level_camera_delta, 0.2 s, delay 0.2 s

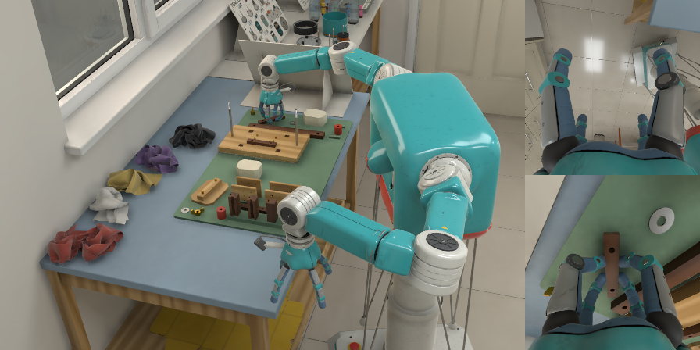R -32 1203 2120, 0 100 0, -38 0 -92, 23, tips 0 -19 121, 18 0 121, 0 18 121, -19 0 121. L 29 1003 1024, 0 100 0, -54 0 84, 126, tips 0 73 123, 73 0 123, 0 -73 123, -73 0 123. Base. Camera 1224, -3 57 82, 100 6 0

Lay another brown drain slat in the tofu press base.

R500497500500500500485t500510495i487500494m500485492r515500493 L500500500 B500500500
